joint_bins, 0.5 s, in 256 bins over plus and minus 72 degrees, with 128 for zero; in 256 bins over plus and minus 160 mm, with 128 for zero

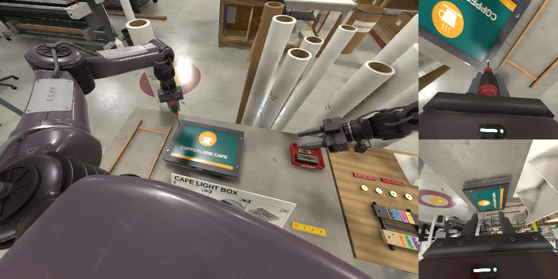R joints 83 58 -86 87 -66 37 31, 516 -186 1176, -6 71 -71, -100 -8 1, 47. L joints 95 53 -111 70 -75 9 144, 544 405 1084, -1 0 -100, -59 81 0, 29. Torso joints 926. Base. Head 23 57. Camera 119 26 1623, 50 21 -84, 39 -92 0

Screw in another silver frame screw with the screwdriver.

127 128 128 127 129 128 127 108 130 127 123 128 132 130 94 1 132 128 128 128 128 128
